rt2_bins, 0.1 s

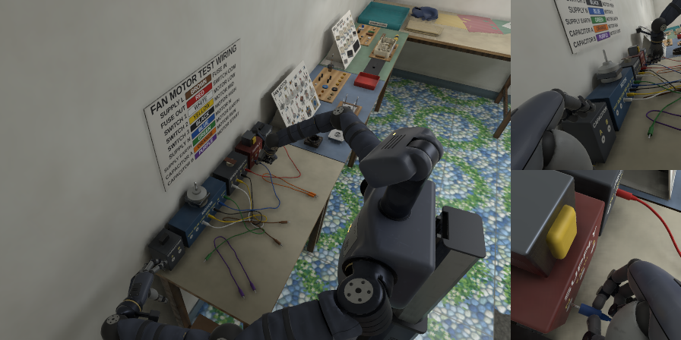R 596 -498 40, 43 30 -85, -12 -92 -38, 1, tips 18 34 107, 19 56 108, 7 44 67, -10 42 59, -22 40 54. L 638 242 152, -16 -58 -80, -44 76 -47, 96, tips 15 12 123, 21 -106 124, 4 -106 125, -13 -107 122, -28 -104 102. Camera 188 613 1166, 25 -67 -70, -93 -37 1

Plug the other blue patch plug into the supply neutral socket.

0 128 128 128 128 128 128 255 128 128 128 128 128 128 128 128 128 128 128 128 128 128 128 128 128 128 128 128 128 0 128 128 128 128 128 128 128 128 128 128 128 128 128 128 128
